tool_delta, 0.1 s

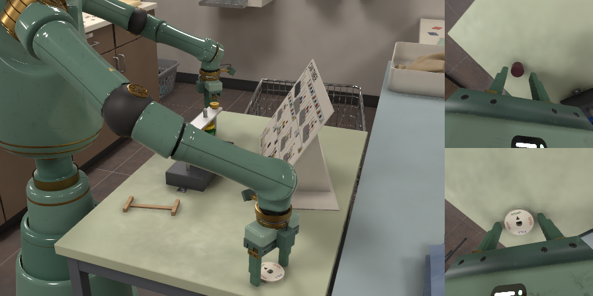R 99 648 763, 0 100 0, 72 0 69, 76. L -38 614 1522, 0 100 0, 36 0 -93, 46. Base. Camera 662, 0 44 90, 100 0 0

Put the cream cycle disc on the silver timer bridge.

R501500500500500500469 L500500500 B500500500
